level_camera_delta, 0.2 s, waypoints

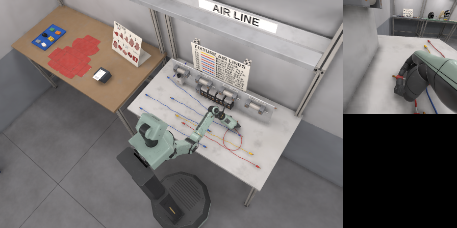R 244 1926 989, 41 87 28, 57 0 -82, 1, tips 22 41 129, 25 68 131, 8 53 78, -14 50 69. Base. Camera 1925, -13 86 50, 99 15 0

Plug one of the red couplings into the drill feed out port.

R499499500500500500499t500504498i501496498m500500500r500500500 B500500500
